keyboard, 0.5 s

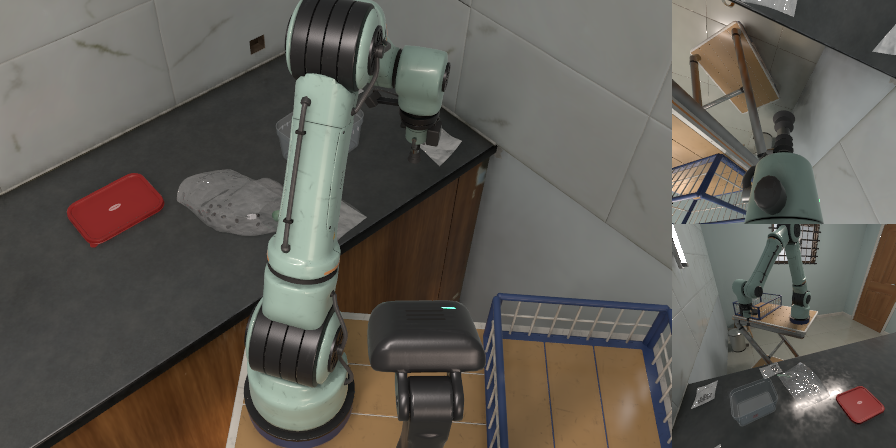R 141 994 996, 0 100 0, 28 0 96, 40. Camera 2084, 0 76 65, 100 0 0

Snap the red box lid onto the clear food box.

> a119 f19 w19 e7
